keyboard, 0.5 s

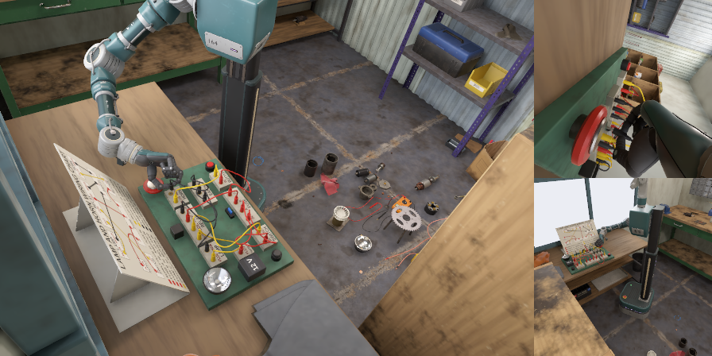R -154 928 763, 54 38 -75, 82 -4 57, 0, tips 20 35 107, 19 56 107, 7 45 63, -10 43 56, -22 42 51. Base. Camera 1791, 10 74 67, 99 -14 0

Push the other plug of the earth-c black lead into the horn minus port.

> a2 f3 w1 k3 q1 x1
